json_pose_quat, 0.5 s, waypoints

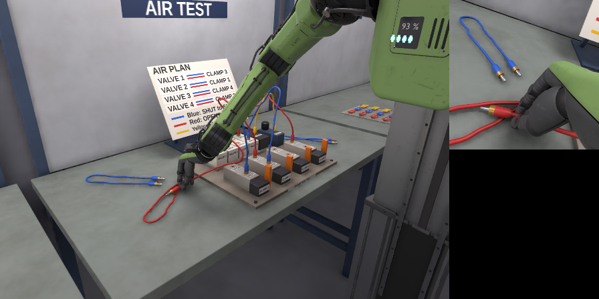R 213 -578 871, 26 -2 -97, -3 -100 1, 0, tips 20 37 125, 21 56 126, 6 33 91, -12 42 110. Base. Camera 574 213 1361, -50 -77 -39, -84 55 0
{"arm": {"position": [0.213, -0.578, 0.871], "rotation": [0.008, 0.991, -0.017, 0.131], "gripper": 0.000, "thumb": [0.020, 0.037, 0.125], "index": [0.021, 0.056, 0.126], "middle": [0.006, 0.033, 0.091], "ring": [-0.012, 0.042, 0.110]}, "base": [0.000, 0.000, 0.000]}

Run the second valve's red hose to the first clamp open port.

{"arm": {"position": [0.213, -0.578, 0.873], "thumb": [0.020, 0.040, 0.124], "index": [0.021, 0.054, 0.126], "ring": [-0.011, 0.041, 0.108]}}
